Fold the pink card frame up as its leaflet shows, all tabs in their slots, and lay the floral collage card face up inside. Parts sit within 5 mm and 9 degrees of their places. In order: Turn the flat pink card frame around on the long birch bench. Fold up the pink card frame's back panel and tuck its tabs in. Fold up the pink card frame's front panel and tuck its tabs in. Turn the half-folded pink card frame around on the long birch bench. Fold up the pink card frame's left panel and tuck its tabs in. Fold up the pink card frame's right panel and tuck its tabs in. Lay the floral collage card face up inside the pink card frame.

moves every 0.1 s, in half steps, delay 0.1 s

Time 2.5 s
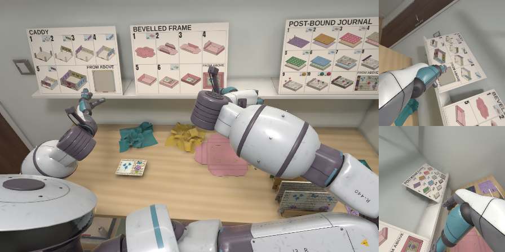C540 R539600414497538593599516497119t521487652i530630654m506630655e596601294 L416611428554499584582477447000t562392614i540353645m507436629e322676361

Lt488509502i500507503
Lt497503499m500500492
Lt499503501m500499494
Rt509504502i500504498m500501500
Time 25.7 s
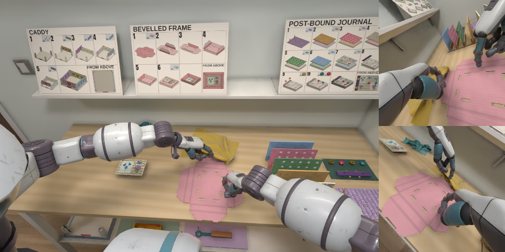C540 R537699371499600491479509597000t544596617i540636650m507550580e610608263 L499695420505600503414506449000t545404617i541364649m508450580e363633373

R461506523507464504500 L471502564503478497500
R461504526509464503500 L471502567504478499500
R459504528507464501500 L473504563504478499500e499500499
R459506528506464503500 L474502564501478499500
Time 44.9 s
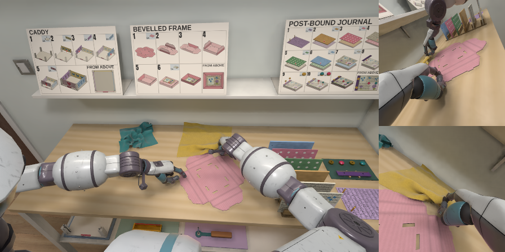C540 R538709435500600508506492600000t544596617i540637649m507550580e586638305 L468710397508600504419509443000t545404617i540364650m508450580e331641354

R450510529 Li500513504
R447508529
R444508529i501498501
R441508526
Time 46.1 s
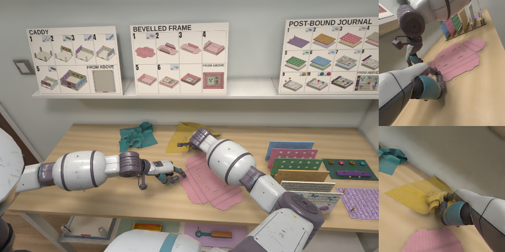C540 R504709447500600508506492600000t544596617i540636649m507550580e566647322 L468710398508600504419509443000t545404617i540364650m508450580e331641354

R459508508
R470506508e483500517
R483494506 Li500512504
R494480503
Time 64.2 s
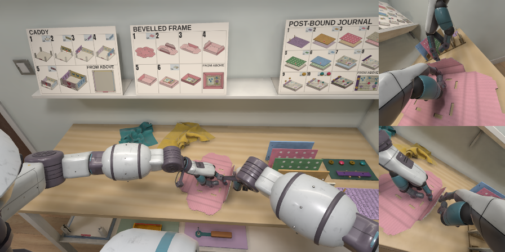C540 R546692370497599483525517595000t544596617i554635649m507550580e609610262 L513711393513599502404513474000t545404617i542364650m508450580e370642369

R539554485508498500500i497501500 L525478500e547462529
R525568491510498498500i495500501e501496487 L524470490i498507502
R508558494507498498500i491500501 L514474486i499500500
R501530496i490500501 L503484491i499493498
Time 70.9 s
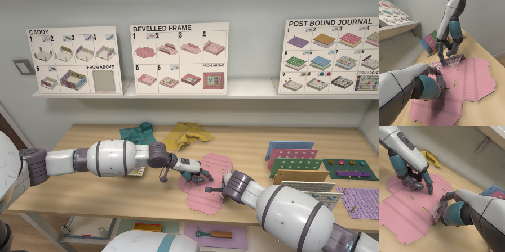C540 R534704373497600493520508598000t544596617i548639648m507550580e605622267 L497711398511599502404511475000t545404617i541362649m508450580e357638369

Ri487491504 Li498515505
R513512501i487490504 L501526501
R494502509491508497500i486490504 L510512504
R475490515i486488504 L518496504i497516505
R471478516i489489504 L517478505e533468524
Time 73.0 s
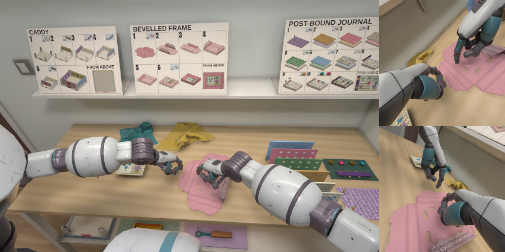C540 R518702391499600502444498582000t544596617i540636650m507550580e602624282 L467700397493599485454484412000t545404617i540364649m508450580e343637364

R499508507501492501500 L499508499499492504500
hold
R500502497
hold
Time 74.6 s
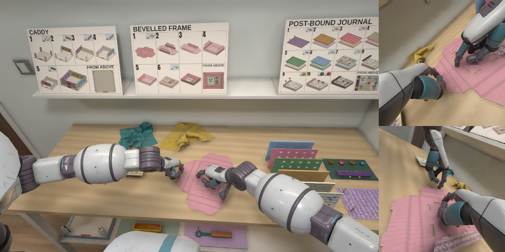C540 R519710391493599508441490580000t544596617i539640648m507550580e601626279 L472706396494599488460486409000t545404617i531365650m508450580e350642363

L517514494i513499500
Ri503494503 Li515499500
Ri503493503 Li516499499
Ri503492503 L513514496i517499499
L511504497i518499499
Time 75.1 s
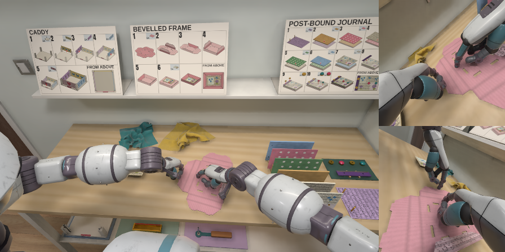C540 R519710391493599508442489581000t544596617i539639649m507550580e601626279 L473706396494599488462487409000t545404617i531366651m508450580e350642364

Ri503492503 L508492497i518498498
R496530499i503492503 L511482497i518498498
Ri502492503 L514476494i515498498
R494530497487498487500i502492503 L515474493i516498498
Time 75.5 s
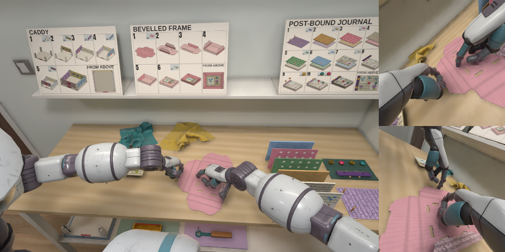C540 R519710392493599508442489581000t544596617i540637649m507550580e601626279 L472704396492599486462484409000t545404617i536365650m508450580e350641365

Ri502492503 L518476493i516499498e503480511
L518484495i517500499e503484511
Li517500499
hold
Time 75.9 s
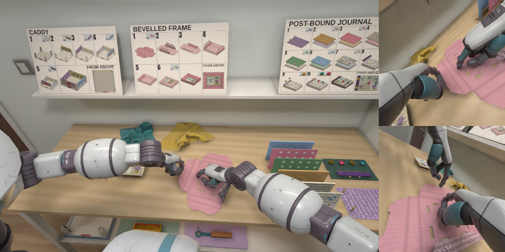C540 R519710392493599508442489581000t544596617i540636650m507550580e601626279 L472699396492599485462484409000t545404617i539364650m508450580e351638366

Li517499498
Ri502493503
L515502493
L524492490
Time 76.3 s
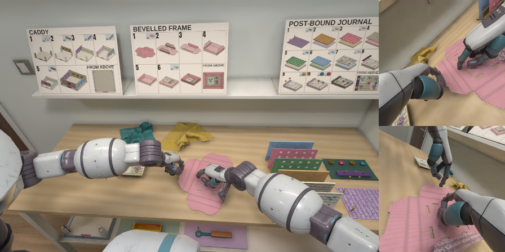C540 R519710392493599508442489581000t544596617i540636650m507550580e601626279 L472699396492599486463484409000t545404617i540365650m508450580e351638366

R496532499 L532482487
Ri502494502 L542478485
R496532499 L538482487
R500532500 L506486500i512501498
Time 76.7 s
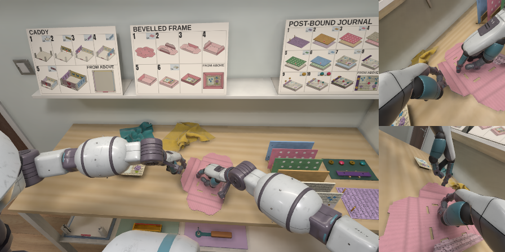C540 R518710392493599508442489581000t544596617i540635650m507550580e601627279 L477695394493599486461484409000t545404617i550363649m508450580e355638368

R500526503 L469488515i506501499
R493504510 L451510519501504499500i502501500
R483480514 L454540516504502496500i498500500e450504477
R478468512i499496501 L469564509507502496500i495501501e461516474
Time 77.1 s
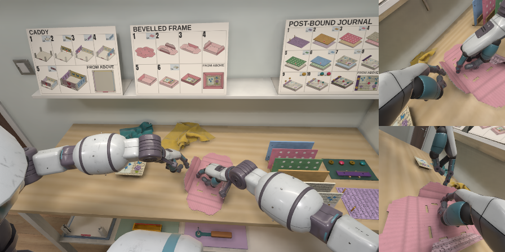C540 R518709393494600506441491580000t544596617i542631651m507550580e601627282 L471695396493599486458484411000t545404617i556364648m508450580e347637365

R477466503i499498500 L483566506507502496500i495501501e476522474
R486478495i499505498 L494546497506502497500i491500501e488520480
Ri499506498 Li492500501
Ri499506498 Li492499501
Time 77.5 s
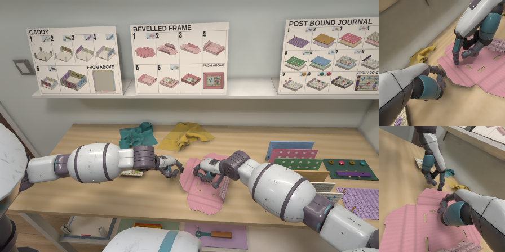C540 R515703394498600503441496580000t544596617i541631651m507550580e600626284 L468705397495599490457489410000t545404617i548365649m508450580e344640362

Li494499501
Li496500500
Ri500501500
R500504500 L500504500
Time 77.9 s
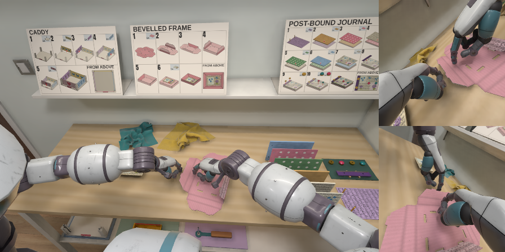C540 R515703394498600503441497581000t544596617i540636650m507550580e600626285 L468705397495599491457489410000t545404617i541364650m508450580e343640362

hold
L500504500
hold
hold
R497512500 L513504496
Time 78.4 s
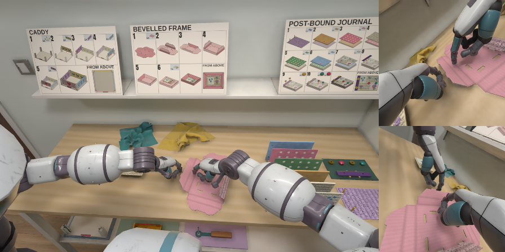C540 R515703394498600503441497581000t544596617i540636650m507550580e600626285 L468705397495599490457489410000t545404617i540364649m508450580e343640362

R496520501 L524504493
R492528503 L528500491
R490528502 L524494493
R490528499e493510507 L522488491
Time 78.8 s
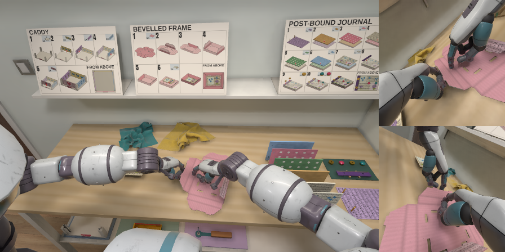C540 R513706395497600504441495581000t544596617i539635650m507550580e599628285 L472705396495599491457489410000t544405618i540364649m508450580e348641363

R490534496 L524488490
R494536497i502501499 L527488490
R497536497 L528486491
R500528497 L525484494i502499500
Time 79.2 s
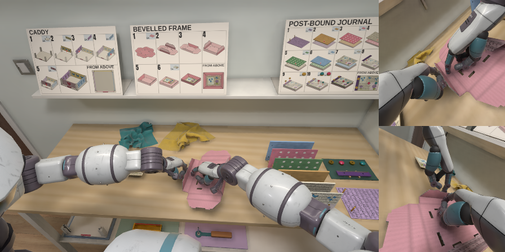C540 R512709394495600506441492581000t544596617i540639648m507550580e599629285 L477702394495599490458489410000t545404617i538365650m508450580e352642364

L521484495i503498500e516492512
Ri501497501 L514488497
R497516500 L507490498i505497499
R496510501i502497502 L497496503
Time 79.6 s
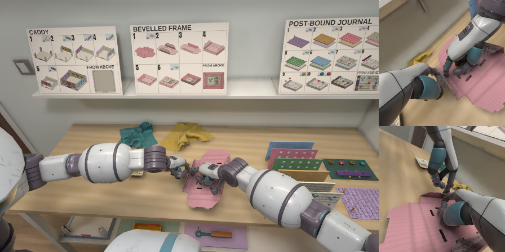C540 R513710394494600506441492581000t544596617i540640647m507550580e599629284 L479701393495599490458489410000t545404617i537365651m508450580e354641365

R496502504i502496502 L487500507i506497498
R497488506i502496502 L478508509i506497498
R504476504i501495502 L473514510
R523468494i500496502 L475518512
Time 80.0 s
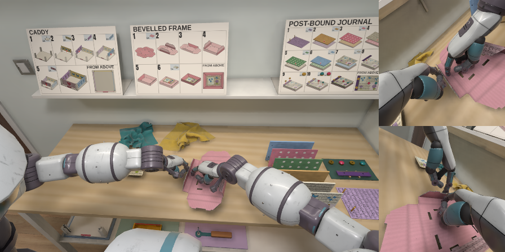C540 R513707395496600504441495581000t544596617i541636649m507550580e599629286 L475702395495599490457489410000t545404617i543362649m508450580e350641364

R546468481i500497502 L482516507i499500500
R570480473i499501500 L490512502i497501501
R583498469i499502499 Li497502501
R580512472 Li498502501
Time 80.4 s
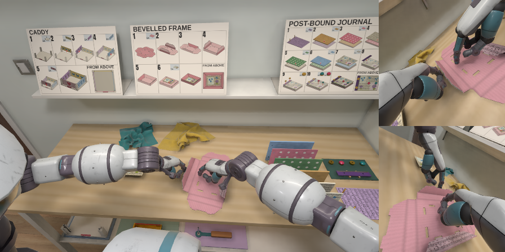C540 R525703390498600503441496581000t544596617i541635650m507550580e604620278 L472704396495599490457489410000t545404617i541363649m508450580e348641363

R565516476
R537514488 Li499500500
R514508494
R500502500
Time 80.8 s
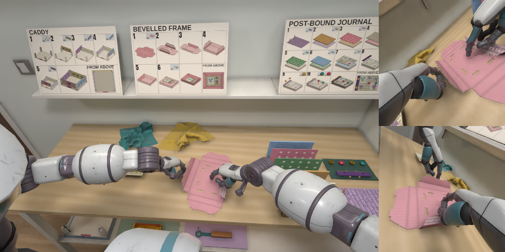C540 R534705387498600503441496580000t544596617i540636650m507550580e606616273 L472704396495599490457489410000t545404617i540364650m508450580e348641363

hold
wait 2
R500500500 L500500500
L500498500
hold
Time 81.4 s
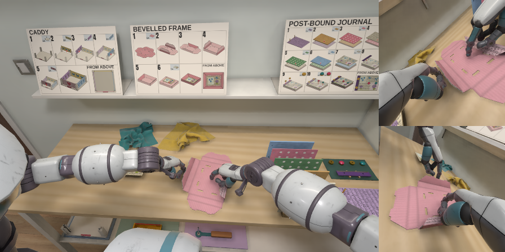C540 R534705387498600503441497580000t544596617i540636650m507550580e606616273 L472704396495599490457489410000t545404617i540364650m508450580e348641363

R500500500
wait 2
R507518501500496500500 L501502496500496500500
R511534503500492500500e497506509 L507500493500492500500
R511542500e496508507 L514500491
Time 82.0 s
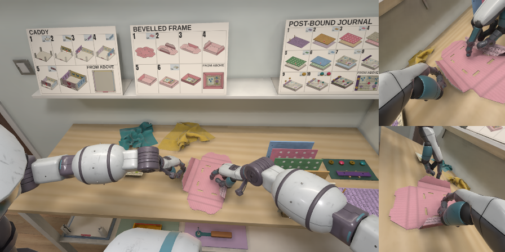C540 R535707387498600502439497579000t544596617i540636650m507550580e606617274 L473704395496599490458489410000t545404617i540364650m508450580e348642363

R508536497e497508503 L521496493
R506534491 L530490492e527498512
R503530494i498497502 L537486491e533498515
L545480491e543498516
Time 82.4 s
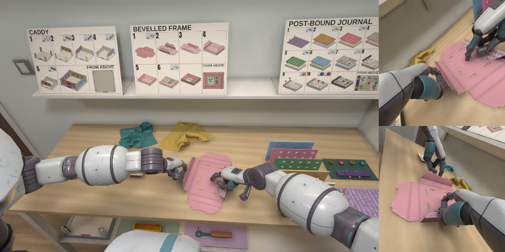C540 R536710387495600506438492578000t544597616i541641647m507550580e606617273 L477702393496599490460490409000t545404617i540364650m508450580e354642365

R501526501i498494503 L554484488e550504515
Ri498493503 L558492484500500500500i503499500e554508513
Rt500498502 L559500485i504498499e552508509
R501524501i498493503 L551504488i505498499
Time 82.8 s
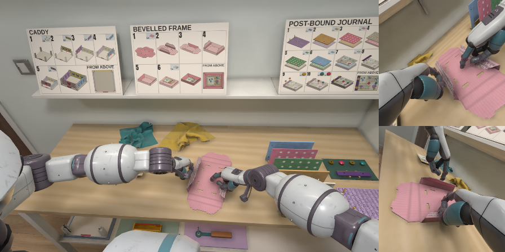C540 R536710387494600507438491578000t544596616i541639648m507550580e606617273 L487699390496600491462490408000t545404617i536364650m508450580e364644367

Ri498492503 L541500492i505500499
Ri498492503 L528502494i505501500
Rt500499502i498491503 L518504498
R501526501t500499502i498491503 L506520503
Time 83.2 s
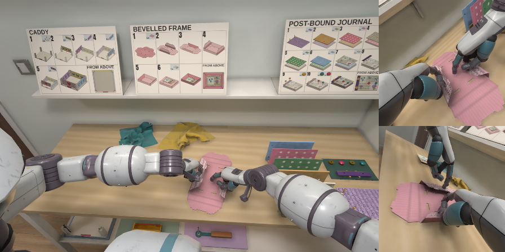C540 R536710387493600507438491578000t544596617i541639649m507550580e606617273 L494698388496600491461490408000t545404617i541363649m508450580e369644367

Ri498491503 L497536506i501501501
Ri498491503 L483540509
L473534513i499502501e473502493
Ri497490504 L469522515
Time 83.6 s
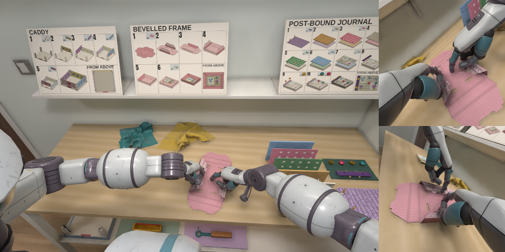C540 R536710387493600507438490578000t544595618i541638649m507550580e606617273 L494703388496600491460490409000t545404617i544362649m508450580e369647366

Rt500499500 L469516515i494503502
Ri497489504 L472518515i493504502
R501526501i497489504 L476518516i492505503
L483516512i494505502
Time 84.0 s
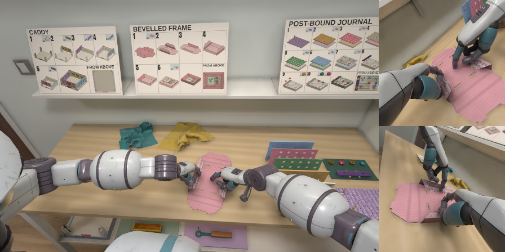C540 R536710387493600507438490578000t544595617i541638649m507550580e606617273 L489705389498600493458492409000t545404617i546361648m508450580e362646365

R503526500i497489504 Li490505502
Rt500500501
Ri497488505 Li488507503
R503522500i497487505 L494512509i488509504
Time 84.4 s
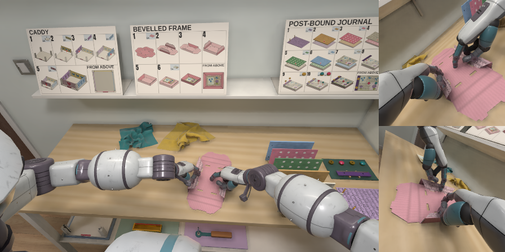C540 R535710388493600507438490578000t544595617i541638649m507550580e606617273 L488705389498600493457493410000t545404617i547360648m508450580e361646365

R496508507t499500500 L511502503i487509504
R492492514 L531490497i489510504
R492476514t500500499 L535478495i490510504e548492516
R499462504493502493500i498491502 L530470498497496503500e537484516
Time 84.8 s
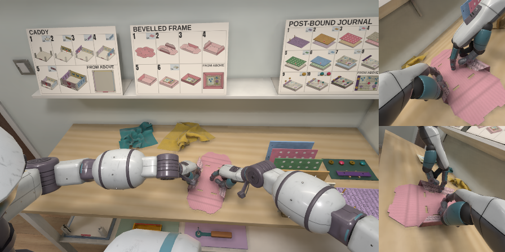C540 R534707390495600504438494578000t544596617i538627653m507550580e605618275 L493703389497600491459491409000t545404617i534369652m508450580e367646366

R507460473496510496500i498494501 L519478518503504500500i503497499
R512472439499518499500i502508497 L512498539508514497500i507494498
R514492419500522500500i503512496 L506512554511518494500
R517502416500522500500i503512496 L507516556514518491500i503497499
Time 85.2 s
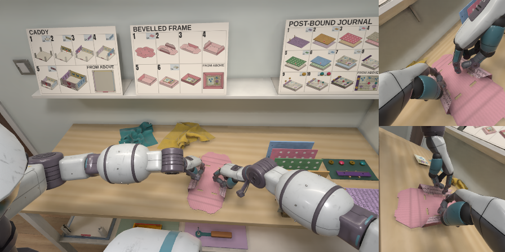C540 R536701380497600504446495584000t544596617i539630652m507550580e609610266 L496701396497600496452495412000t545404617i539365651m508450580e368643368

R517520425500522500500 L499530550514518491500e475498498
R515534439500520500500 L491542538511518491500
R516528463500512500500i500501500 L482534524508512494500
R520512486 L479516510
